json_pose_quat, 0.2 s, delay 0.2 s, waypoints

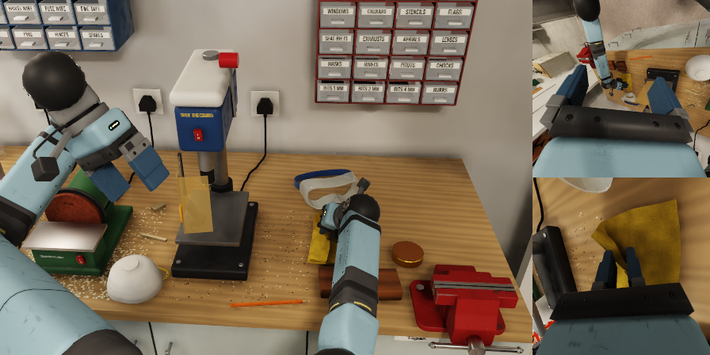R 801 176 34, 18 64 -75, 63 -66 -41, 18. L 328 133 406, 29 -45 -85, -24 82 -52, 94. Camera 89 -453 818, 53 64 -56, 76 -65 -2
{"right": {"position": [0.801, 0.176, 0.034], "rotation": [0.293, -0.889, -0.290, -0.199], "gripper": 0.018}, "left": {"position": [0.328, 0.133, 0.406], "rotation": [0.111, -0.159, 0.948, -0.254], "gripper": 0.094}}

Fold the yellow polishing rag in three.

{"right": {"position": [0.817, 0.156, 0.059], "rotation": [0.211, -0.891, -0.323, -0.238]}, "left": {"position": [0.327, 0.133, 0.405], "rotation": [0.109, -0.156, 0.949, -0.252]}}
